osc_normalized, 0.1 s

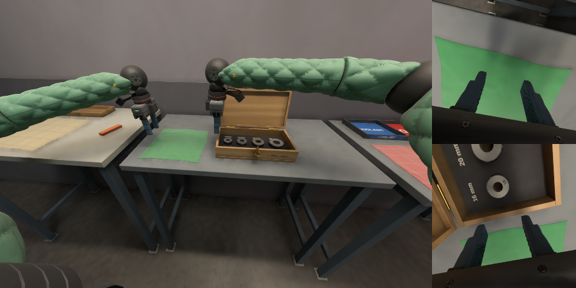R 667 173 95, 0 0 -100, -98 -17 0, 50. L 614 457 71, 2 -8 -100, 98 17 0, 51. Head 16 34. Camera 146 30 380, 79 23 -57, 28 -96 0

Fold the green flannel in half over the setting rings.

[-0.020, 0.084, -0.016, 0.017, 0.008, 0.000, 0.08, 0.000, 0.001, 0.000, 0.000, 0.000, 0.000, 0.07, 0.000, 0.000]
